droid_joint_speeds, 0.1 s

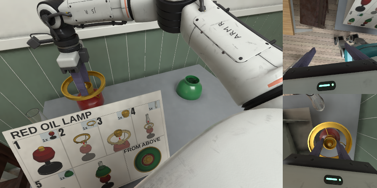R joints 108 14 -114 62 -65 82 162, 572 -105 1001, 0 0 -100, 88 -48 0, 53. L joints 25 112 17 138 -44 100 -129, 210 307 1133, 0 0 -100, 0 -100 0, 128. Torso joints 380. Base. Head -37 45. Camera 135 -49 1352, 57 -42 -71, -60 -80 0

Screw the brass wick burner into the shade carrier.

[0.00, 0.00, 0.00, 0.01, 0.00, 0.00, 0.01, 0.51, 0.02, -0.01, -0.01, 0.00, 0.00, 0.01, 0.00, 0.00, 0.000, 0.000, 0.000, 0.00, 0.00, 0.00]
